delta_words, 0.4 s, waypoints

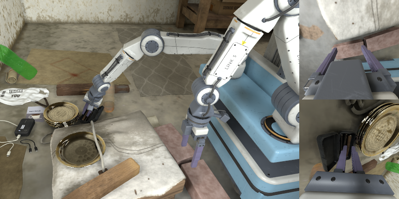R -255 796 975, -38 90 22, -91 -40 10, 14. L 182 587 549, 0 100 0, -23 0 97, 80. Camera 825, 5 57 82, 100 -9 0

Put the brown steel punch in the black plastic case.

R right 2 up 12 near 2 tipaway 0 open 1 L right 0
